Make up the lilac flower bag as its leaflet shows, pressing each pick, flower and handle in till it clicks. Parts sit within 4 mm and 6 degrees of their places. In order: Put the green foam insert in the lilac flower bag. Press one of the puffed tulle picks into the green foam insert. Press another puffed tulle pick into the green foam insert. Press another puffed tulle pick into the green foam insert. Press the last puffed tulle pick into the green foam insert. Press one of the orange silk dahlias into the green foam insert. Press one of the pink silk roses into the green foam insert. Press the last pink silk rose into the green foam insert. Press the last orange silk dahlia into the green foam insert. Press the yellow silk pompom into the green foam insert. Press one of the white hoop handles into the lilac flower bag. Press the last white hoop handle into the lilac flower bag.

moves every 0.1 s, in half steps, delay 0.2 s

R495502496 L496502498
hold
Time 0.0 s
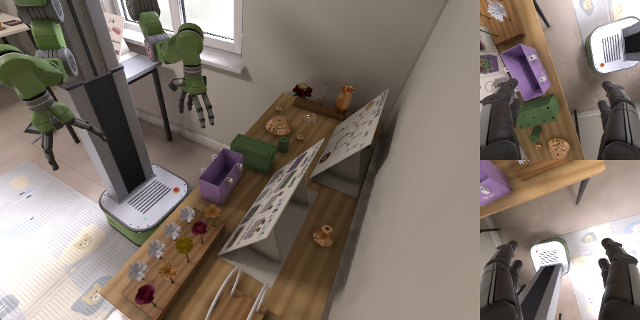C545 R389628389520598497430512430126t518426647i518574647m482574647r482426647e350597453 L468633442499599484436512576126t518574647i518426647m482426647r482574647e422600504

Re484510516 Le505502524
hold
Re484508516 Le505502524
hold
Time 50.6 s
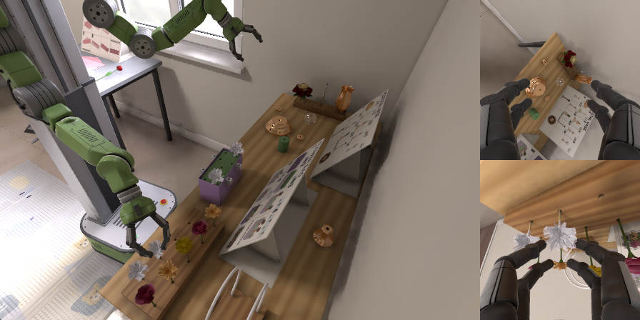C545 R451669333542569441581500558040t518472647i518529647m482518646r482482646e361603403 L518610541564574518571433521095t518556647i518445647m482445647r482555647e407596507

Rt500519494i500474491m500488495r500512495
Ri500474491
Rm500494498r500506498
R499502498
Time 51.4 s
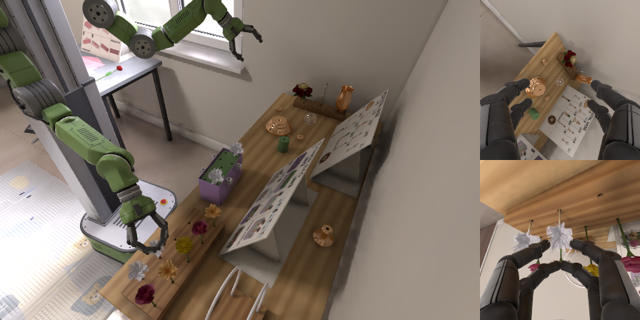C545 R451667333541569441581501558028t518478646i518522646m482506641r482494641e361602404 L518610541564574518571433521095t518556647i518445647m482445647r482555647e407596507

R519432542500486500500
R529452566501478502500
R535470581501472502500t500515495i500479493m500491497r500509497
R541482587502470499500
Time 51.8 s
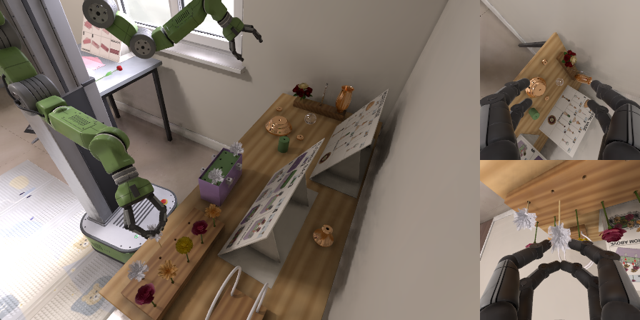C545 R454650341546569444577500564024t518480645i518520645m482506641r482494641e356600407 L518610541564574518571433521095t518556647i518445647m482445647r482555647e407596507

R541488591502470499500
R540488590501470502500
R540486590503470501500
R541486591502470499500
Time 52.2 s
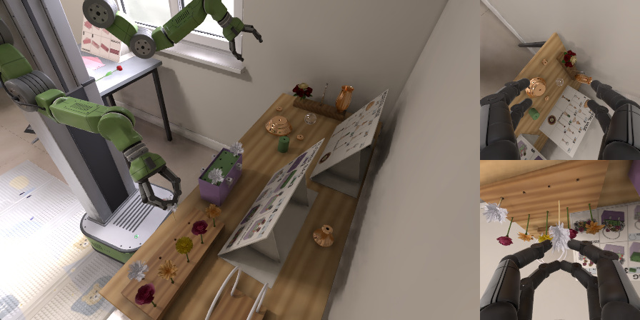C545 R463646359555569453564500577021t518481645i518519645m482506642r482494642e353599409 L518610541564574518571433521095t518556647i518445647m482445647r482555647e407596507

R539486592502468499500
R538488590503468501500
R541488591503470501500
R542488591500470500500
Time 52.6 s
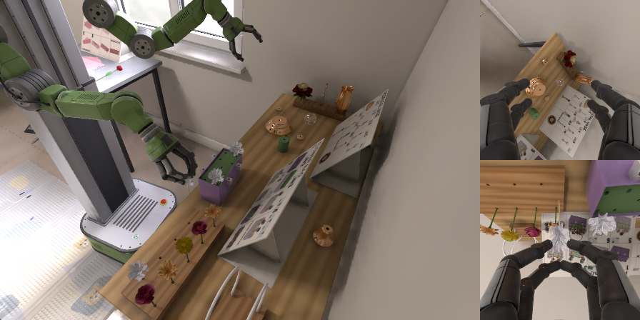C545 R473641382565569468544500590020t518482645i518518645m482506642r482494642e354598410 L518610541564574518571433521095t518556647i518445647m482445647r482555647e407596507

R541488591500468500500
R541490591503468501500
R540492590503468501500
R541492589502470499500
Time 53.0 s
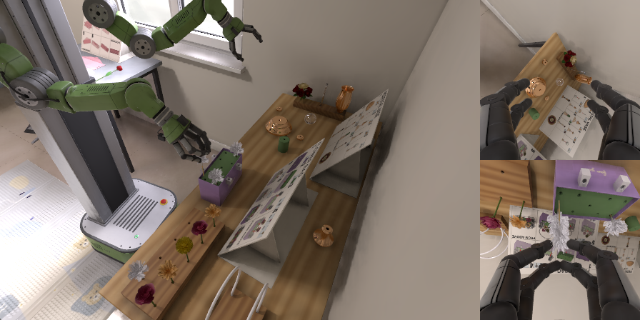C545 R483638403570569483523501597020t518482645i518518645m482506642r482494642e359597411 L518610541564574518571433521095t518556647i518445647m482445647r482555647e407596507

R539492588502470499500
R536494582503472501500i501481492
R527506562503478501500
R517520541500484500500
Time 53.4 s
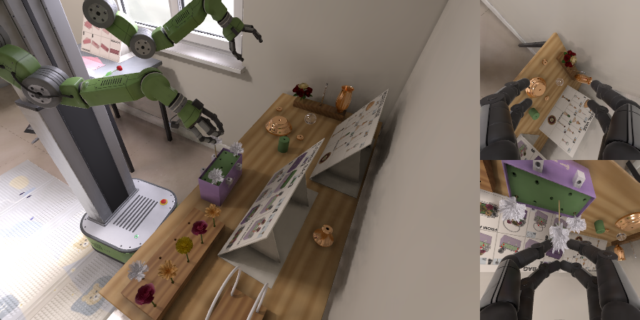C545 R491636421572569497504501600020t518482645i518518645m482506642r482494642e365596412 L518610541564574518571433521095t518556647i518445647m482445647r482555647e407596507

R507528519i501481492
R500530500i501481492
R497518495i501481492
Ri501481492
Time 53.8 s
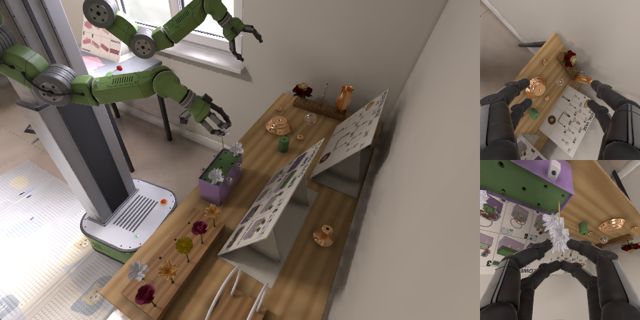C545 R496639433572570505492501600020t518482645i518518645m482506642r482494642e371596413 L518610541564574518571433521095t518556647i518445647m482445647r482555647e407596507

Ri501481492
Ri502481492
R498506496i502481492
R503510501i502481492
R507514506i502481492
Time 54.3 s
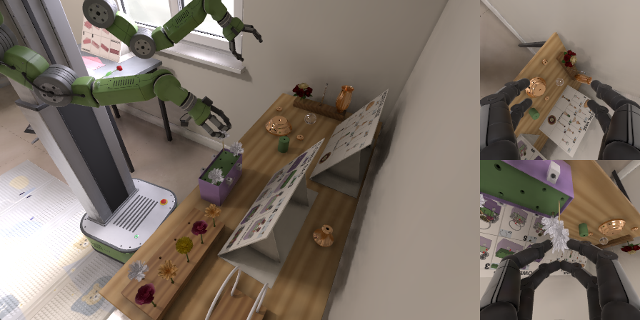C545 R496641433572569505492501600020t518482645i518518645m482506642r482494642e371596413 L518610541564574518571433521095t518556647i518445647m482445647r482555647e407596507

R506516504i502481492
R502520499i502481492
R498526496i502481492
R497530495i502481492
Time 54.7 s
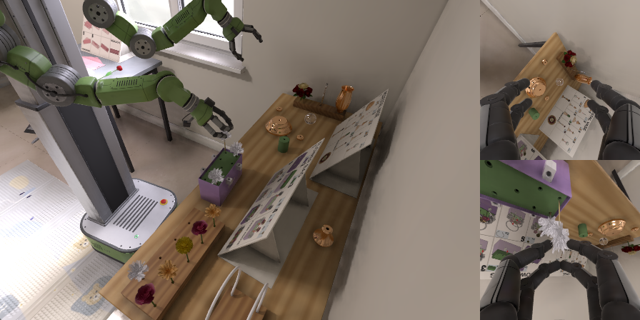C545 R498643434572569505492500600020t518482645i518518645m482506642r482494642e373596414 L518610541564574518571433521095t518556647i518445647m482445647r482555647e407596507

R495540494i502481492
R497542495i502481492
R497534495i502481492
R496526495i502481492
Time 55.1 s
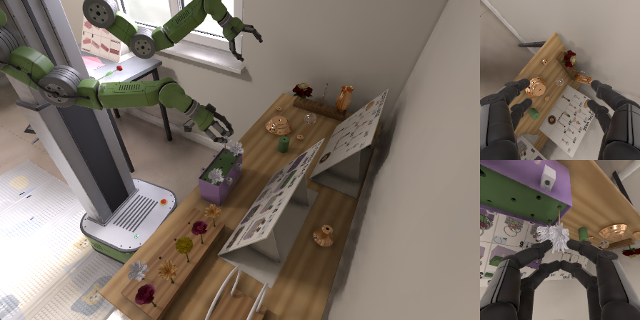C545 R498649434572569505492501600020t518482645i518518645m482506642r482494642e373597414 L518610541564574518571433521095t518556647i518445647m482445647r482555647e407596507

R496522495i502481492
R497518495i502481492
R495514494i502481492
Ri502481492
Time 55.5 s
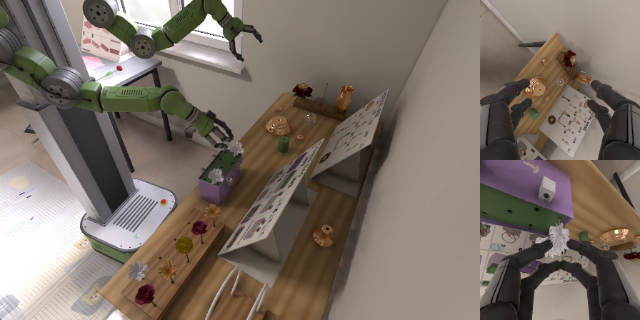C545 R498655434572569505492501600020t518482645i518518645m482506642r482494642e374598414 L518610541564574518571433521095t518556647i518445647m482445647r482555647e407596507

Ri502481492
Ri502481492
Rt500510497i502485495m500493497r500507497
R495508494t500503499i501495499m500498499r500502499
R495506494t500499500i500501500m500501500r500499500
Rt500499500i500501500m500501500r500499500
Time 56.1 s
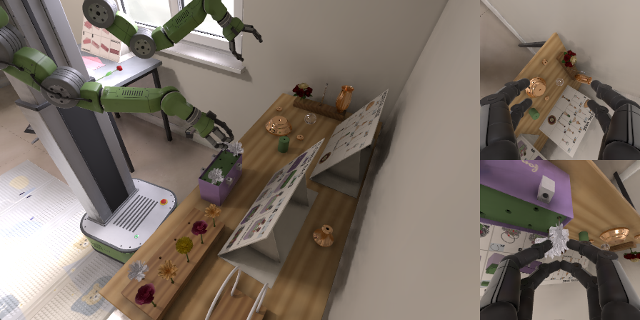C545 R498655435572569505492500600019t518482645i518518645m482506642r482494642e375598414 L518610541564574518571433521095t518556647i518445647m482445647r482555647e407596507

Rt500499500i500501500m500502500r500498500
Rt500498500i500501500m500502500r500498500
Rt500494500i500505500m500508501r500492501
R495502494t500489500i500510500m500517503r500483503
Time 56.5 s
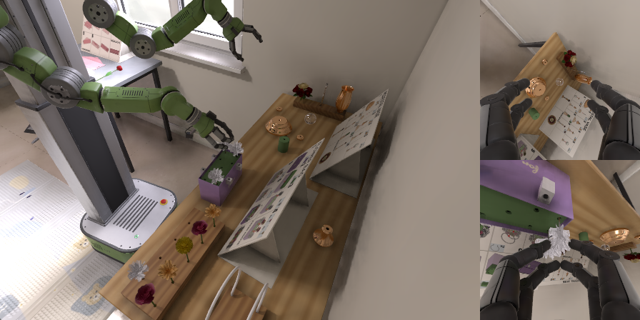C545 R498656434572569505492501600026t518479646i518521646m482508643r482492643e375598414 L518610541564574518571433521095t518556647i518445647m482445647r482555647e407596507

Ri500511500m500518503r500482503
Rt500496501i500505501
R497498495t500501500m500507501r500493501
R497484495t500502501i500498501m500504501r500496501
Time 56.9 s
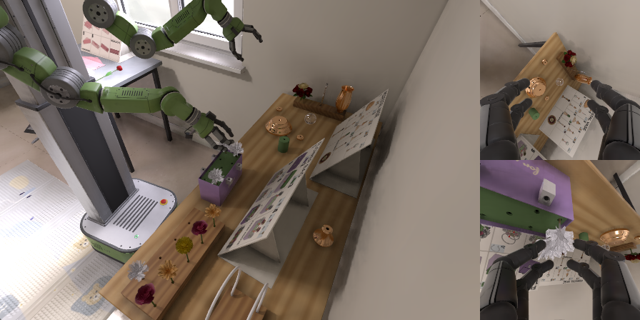C545 R498656434572569505492501600044t518470646i518529646m482522645r482478645e374598414 L518610541564574518571433521095t518556647i518445647m482445647r482555647e407596507

R497468493t500497500i500502500m500506501r500494501
R489460481500504500500i500504500m500506501r500494501
R479464464500510500500t500496500m500505500r500495500
R469484437503518501500
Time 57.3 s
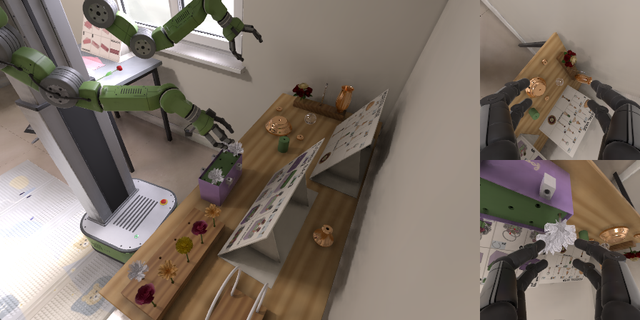C545 R498652434572569505492501600045t518470647i518531647m482530646r482470646e374598414 L518610541564574518571433521095t518556647i518445647m482445647r482555647e407596507

R459504417503524501500
R455514408500526500500
R454516407498528501500e487508501
R452518407500528500500e489508501
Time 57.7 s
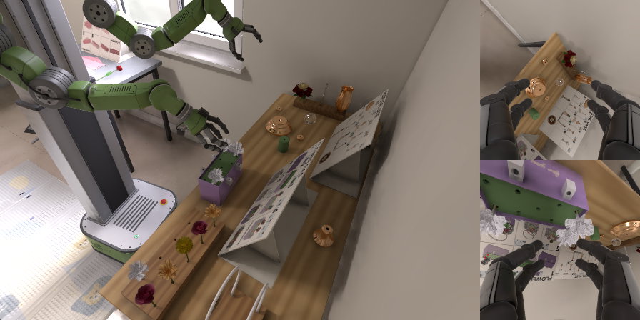C545 R492647422572569497505500600052t518466647i518534647m482534647r482466647e366598412 L518610541564574518571433521095t518556647i518445647m482445647r482555647e407596507

R452518407500528500500e489506501
R452518407501528502500e494502501
R452518407499528503500e496502502
R454518407498528501500
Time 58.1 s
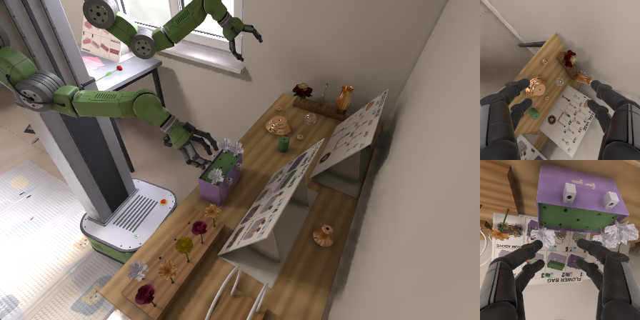C545 R482650403570569482525500597053t518466647i518534647m482534647r482465647e358600411 L518610541564574518571433521095t518556647i518445647m482445647r482555647e408597507

R454518407500528500500
R454516407501528502500
R454518407501528502500
R454518407500528500500
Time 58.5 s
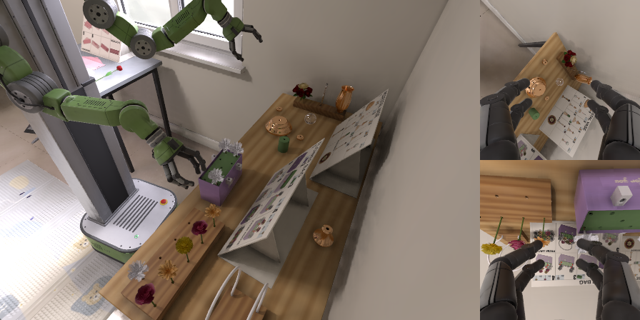C545 R470653380564569466547499588053t518466647i518534647m482534647r482465647e352601410 L518610541564574518571433521095t518556647i518445647m482445647r482555647e408597507

R454518407499528503500
R454518407499528503500
R455516408501528502500
R455516408501528502500
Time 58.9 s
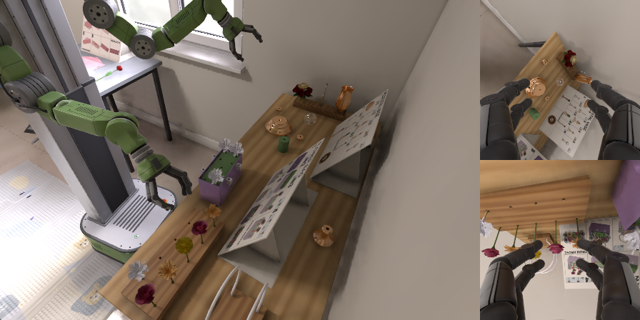C545 R461655363556569455563499578053t518466647i518534647m482535647r482465647e352601410 L518610541564574518571433521095t518556647i518445647m482445647r482555647e408597507

R454518407501528502500
R457516408501528502500
R458518409501528502500
R462516418500526500500
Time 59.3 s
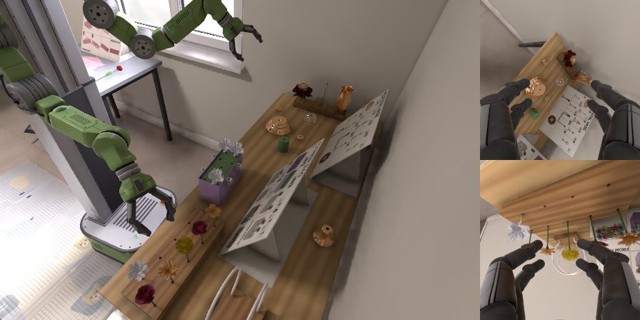C545 R451658343546569444578499563053t518466647i518534647m482535647r482465647e354602408 L518610541564574518571433521095t518556647i518445647m482445647r482555647e408597507

R467514429500522500500
R476512449501514502500
R485508467499508503500
R492506484501504502500
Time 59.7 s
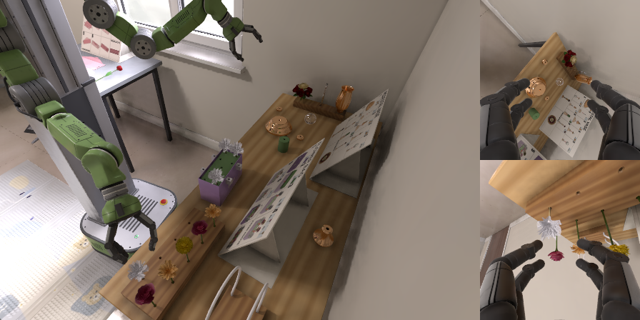C545 R442660325534569437589499546053t518466647i518534647m482535647r482465647e358602404 L518610541564574518571433521095t518556647i518445647m482445647r482555647e408597507

hold
hold
R499506498500500500500
R498506496
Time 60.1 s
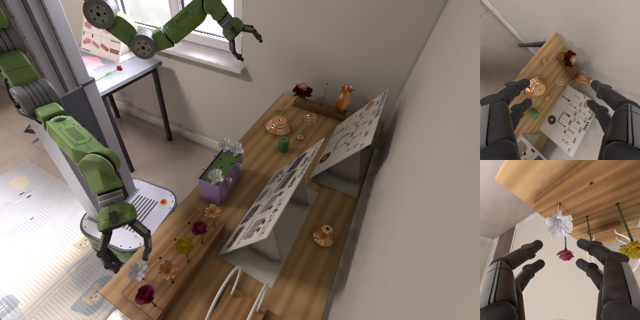C545 R440660321531570435590499543053t518466647i518534647m482535647r482465647e360602402 L518610541564574518571433521095t518556647i518445647m482445647r482555647e408597507

hold
R498508496
R501516493501500502500
R504526489
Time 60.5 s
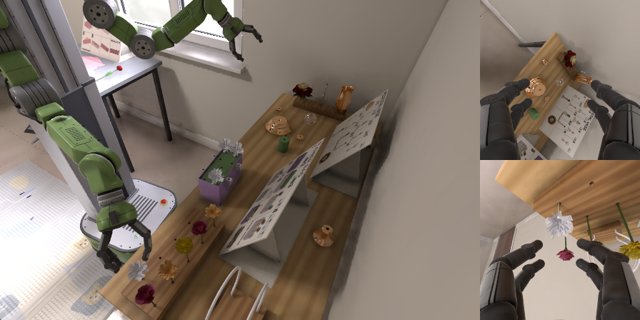C545 R440661321531569435590499543053t518466647i518534647m482535647r482465646e360602402 L518610541564574518571433521095t518556647i518445647m482445647r482555647e408597507

R505534487
R506538484
R505534487
R502526490
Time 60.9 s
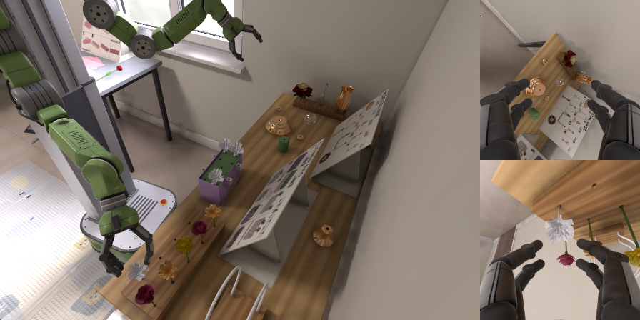C545 R441665320531569435591500542053t518466647i518534647m482535647r482465647e362602401 L518610541564574518571433521095t518556647i518445647m482445647r482555647e408597507

R501514493501500502500
hold
hold
Rt500503500i500497500m500497500r500503500
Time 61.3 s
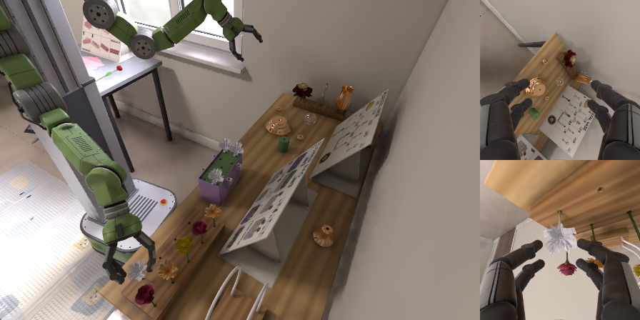C545 R442669318530569435591500542053t518466647i518534647m482535647r482465647e364602398 L518610541564574518571433521095t518556647i518445647m482445647r482555647e408597507

Rt500508500i500491500m500492500r500508500
R498506496t500512500i500488500m500488500r500512500
Rt500512500i500487500m500488500r500512500
Rt500499500i500500499m500488500r500512500
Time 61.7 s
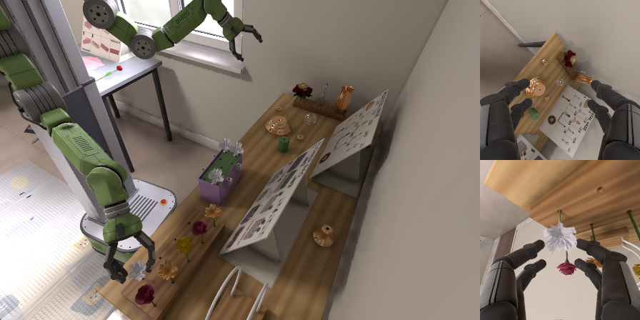C545 R442669318530569435591501542043t518471647i518530647m482530647r482470647e364602398 L518610541564574518571433521095t518556647i518445647m482445647r482555647e408597507

Rt500504498i500492497m500497499r500503499
Rt501511496i500483494m500491496r500509496
Rt500518494i500476492m500485493r500515493
R501502497t500519494i500475492m500484493r500516493
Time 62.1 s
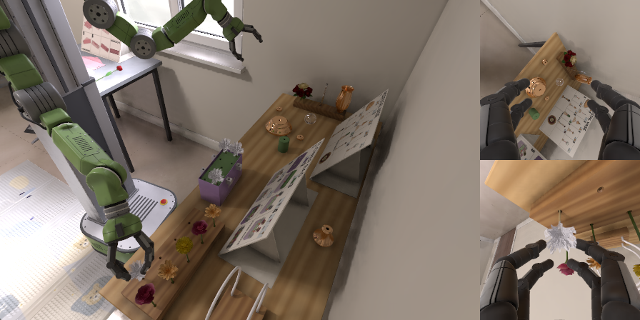C545 R442669318530570435591501542040t518472647i518528647m482519646r482481646e364602398 L518610541564574518571433521095t518556647i518445647m482445647r482555647e408597507

R501486497t500519494i500474492m500489495r500511495
R499466498m500495498r500505498
R502440504502496499500
R506422513502492499500i500477492
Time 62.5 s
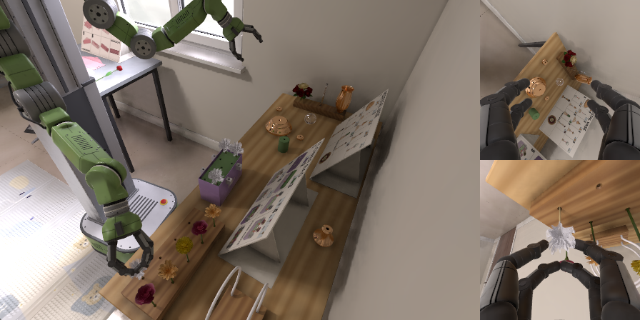C545 R442666318530569435591501542033t518476646i518525646m482506640r482494640e364602399 L518610541564574518571433521095t518556647i518445647m482445647r482555647e408597507

R515430537501486502500
R527450562501478502500
R534470577501474502500
R539482583502470499500
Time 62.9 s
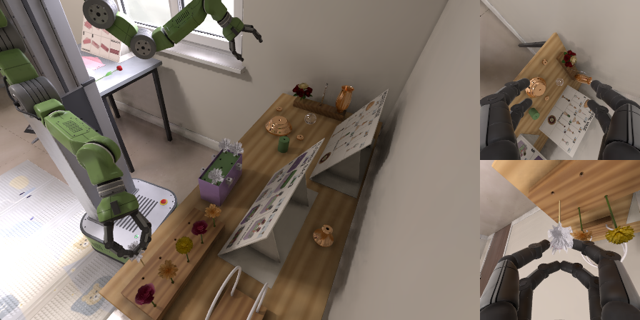C545 R445651325535570437587501549028t518478646i518522646m482506641r482494641e360600403 L518610541564574518571433521095t518556647i518445647m482445647r482555647e408597507

R541488587502468499500
R539488588503468501500i500482494
R536488587503468501500
R538488586502468499500t500517494i500480493m500493498r500507498
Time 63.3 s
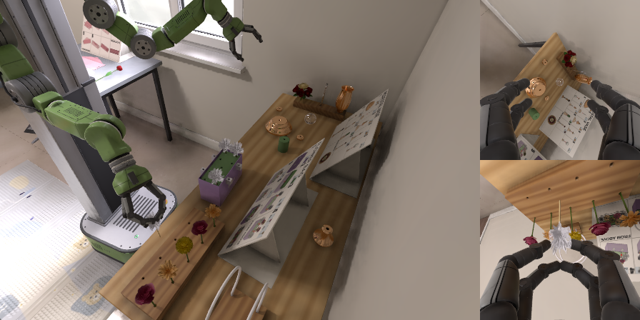C545 R454645344547570446575501566024t518479645i518520645m482506641r482494641e355600408 L518610541564574518571433521095t518556647i518445647m482445647r482555647e408597507

R539488588500468500500
R539486588500468500500
R539488588503466501500t500514495i501479492m500493497r500507497
R538488586503466501500
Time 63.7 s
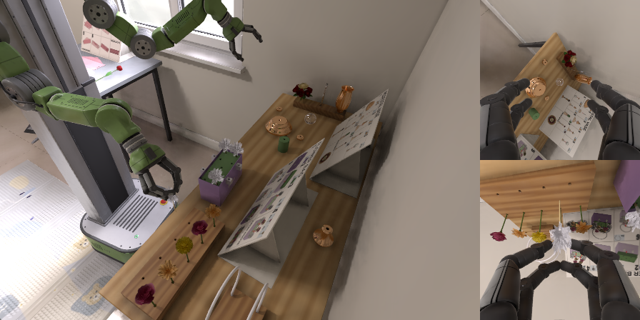C545 R463642364558570458558501581022t518482645i518520645m482506641r482494641e351599410 L518610541564574518571433521095t518556647i518445647m482445647r482555647e408597507

R538488586502468499500
R538486586502468499500
R536488582503470501500
R533492575503472501500
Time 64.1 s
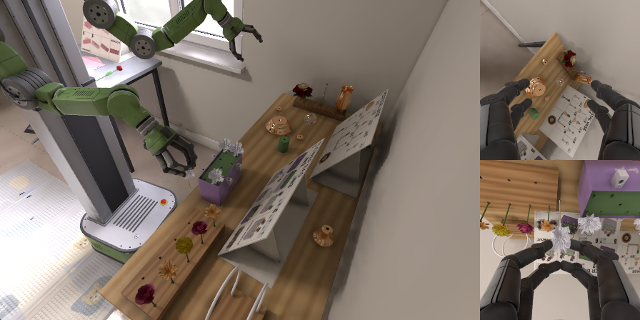C545 R472638384566570472538501593020t518482645i518519645m482506641r482494641e351598410 L518610541564574518571433521095t518556647i518445647m482445647r482555647e408597507

R524504557502478499500
R514518535500484500500
R507528514
R501530502503496501500
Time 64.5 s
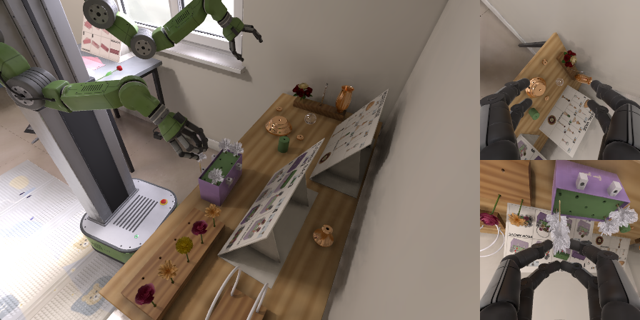C545 R479637400570570484521501598020t518482645i518518645m482506641r482494641e355598410 L518610541564574518571433521095t518556647i518445647m482445647r482555647e408597507

R498520496
hold
Ri501481493
hold
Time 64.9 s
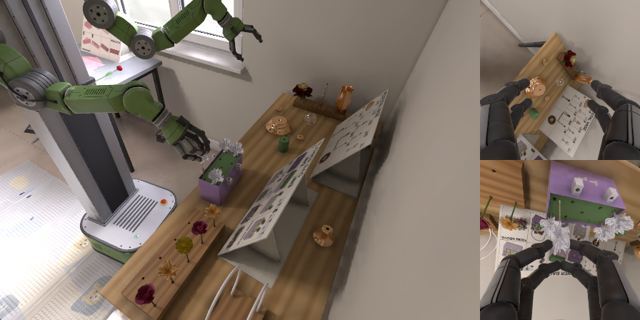C545 R480641401570570487519500598020t518482645i518518645m482506641r482494641e356598410 L518610541564574518571433521095t518556647i518445647m482445647r482555647e408597507

R497504493
R500510485500500500500
R505514478497500499500
R504518480
R501520488
R498526492
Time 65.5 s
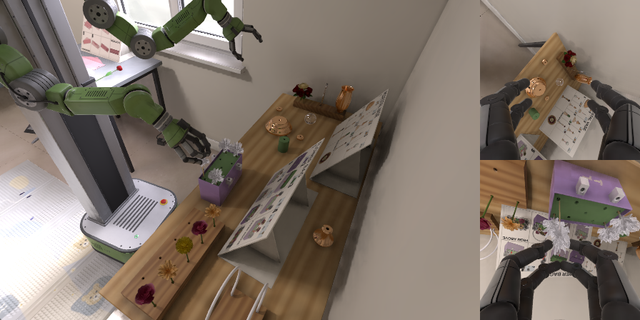C545 R481642399571569486519501598020t518482645i518518645m482506641r482494641e356599410 L518610541564574518571433521095t518556647i518445647m482445647r482555647e408597507

R497530495
R497538495
R497544495t500514495i501481493
R496538495i501481493
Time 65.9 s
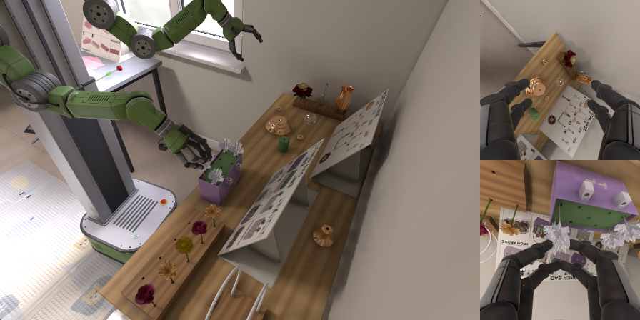C545 R481648398571569485519501598020t518482645i518518645m482506641r482494641e357600410 L518610541564574518571433521095t518556647i518445647m482445647r482555647e408597507

R496528495i501481493
R497522495i501481493
R497520495i501481493
R496514495i501481493
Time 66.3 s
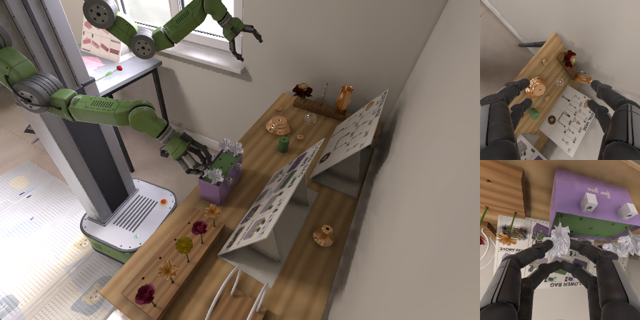C545 R481655398571569485519501598020t518483646i518518646m482506641r482494641e358601410 L518610541564574518571433521095t518556647i518445647m482445647r482556647e408597507

Ri502480493
Ri502481493
Ri502481493
Rt500510496i501485495m500494498r500506498
R496508495t500503499i500495499m500498499r500502499
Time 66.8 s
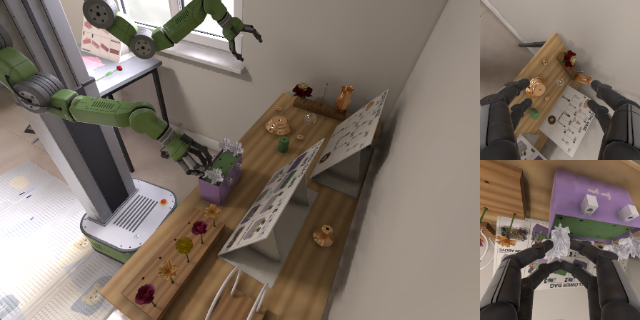C545 R481655399571569485519501598019t518483646i518518646m482506641r482494641e358601410 L518610541564574518571433521095t518556647i518445647m482445647r482555647e408597507

R496506495t500499500i500501500m500501500r500499500
Rt500499500i500501500m500501500r500499500
R497506493t500499500i500501500m500502500r500498500
Rt500498500i500501500m500502500r500498500
Rt500494500i500505500m500509501r500491501
Rt500489500i500510500m500517503r500483503
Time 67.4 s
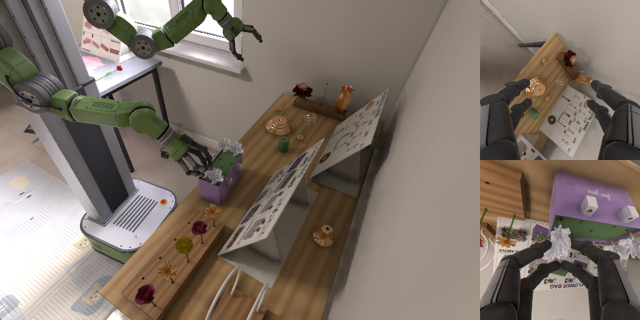C545 R481656398571569485519501598025t518480646i518522646m482508642r482492642e358601410 L518610541564574518571433521095t518556647i518445647m482445647r482555647e408597507

Rt500492500i500511500m500517504r500483504
Ri500505500m500513503r500487503
R497500495i500500501m500507502r500493502
R497484495m500504501r500496501
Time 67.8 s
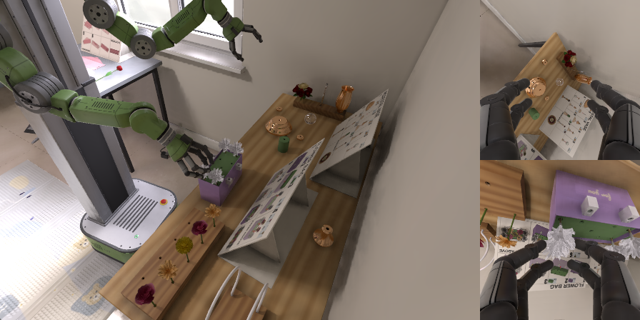C545 R481656398571569485519501598043t518471646i518530646m482522645r482478645e358601410 L518610541564574518571433521095t518556647i518445647m482445647r482555647e408597507

R497466493t500498500i500501500m500505500r500495500
R492460477m500504500r500496500
R488462455501504502500
R482482429501508502500
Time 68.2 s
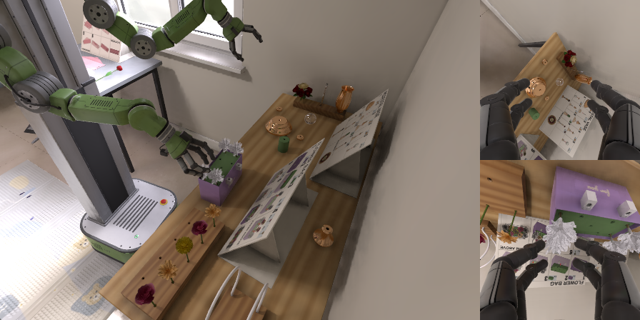C545 R481652398571569485519501598045t518470646i518531647m482529647r482471647e357600410 L518610541564574518571433521095t518556647i518445647m482445647r482555647e408597507

R477502407501510502500
R476508396501512502500
R475508395501512502500
R473510395501512502500
